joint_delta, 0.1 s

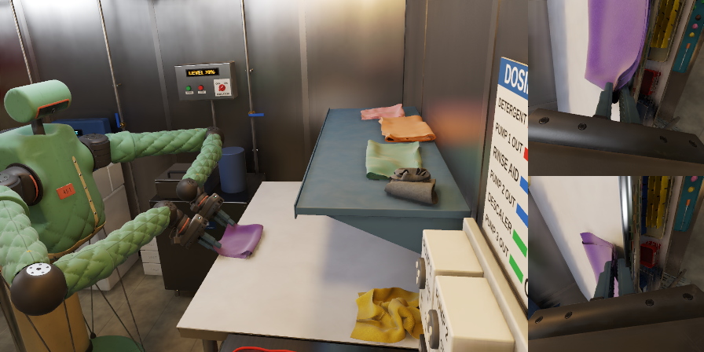R joints 81 40 -94 128 -152 76 -7, 714 -26 926, 74 18 -65, -63 -15 -76, 8. L joints 83 51 -98 133 25 -77 -2, 703 138 928, 78 -7 -62, -62 6 -79, 12. Torso joints 629. Base. Camera 1286 -1214 1646, -29 89 -34, 96 28 -8

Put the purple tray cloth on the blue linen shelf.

R497500497503491504502495 L495501496503490497501494 B500500500
